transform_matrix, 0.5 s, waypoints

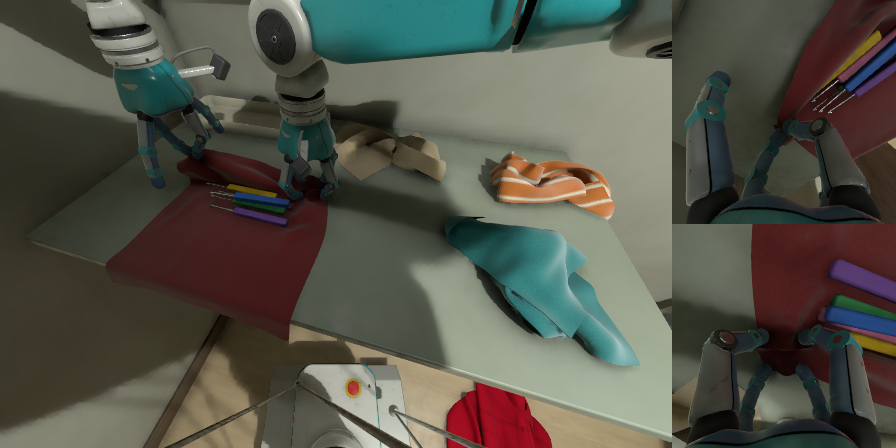R 450 43 781, 0 0 -100, 69 72 0, 46, tips 0 -31 122, 30 0 121, 0 29 121, -30 0 121. L 471 236 836, 0 0 -100, -27 -96 0, 0, tips 0 7 121, 75 0 122, 0 -4 119, -76 0 122. Base. Head 0 52. Camera 151 0 1054, 61 0 -79, 0 -100 0
right matrix: -0.723 0.690 0.001 0.450 0.690 0.723 0.000 0.043 -0.001 0.001 -1.000 0.781; gripper: 0.046; thumb: 0.000 -0.031 0.122; index: 0.030 0.000 0.121; middle: 0.000 0.029 0.121; ring: -0.030 0.000 0.121
left matrix: 0.964 -0.267 0.003 0.471 -0.267 -0.964 0.002 0.236 0.002 -0.002 -1.000 0.836; gripper: 0.000; thumb: 0.000 0.007 0.121; index: 0.075 0.000 0.122; middle: 0.000 -0.004 0.119; ring: -0.076 0.000 0.122
base: 0.000 0.000 0.000
head: 0.000 0.908

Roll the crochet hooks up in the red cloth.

right matrix: -0.723 0.691 0.001 0.450 0.691 0.723 0.000 0.043 -0.001 0.001 -1.000 0.780; gripper: 0.018; thumb: 0.000 -0.019 0.120; index: 0.016 0.000 0.120; middle: 0.000 0.016 0.120; ring: -0.016 0.000 0.120
left matrix: 0.964 -0.267 0.002 0.471 -0.267 -0.964 0.001 0.237 0.002 -0.002 -1.000 0.837; thumb: 0.000 -0.014 0.103; middle: 0.000 0.024 0.091
head: -0.002 0.908
